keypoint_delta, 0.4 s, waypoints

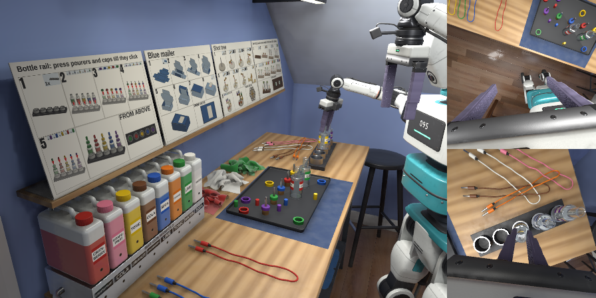R 534 511 1728, -10 98 15, 82 0 57, 25. L 470 210 903, 0 100 0, 2 0 100, 128. Base. Camera 1548, 0 34 94, 100 0 0

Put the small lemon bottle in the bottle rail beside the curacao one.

R500520499484500490515500511 L500500500 B500500500
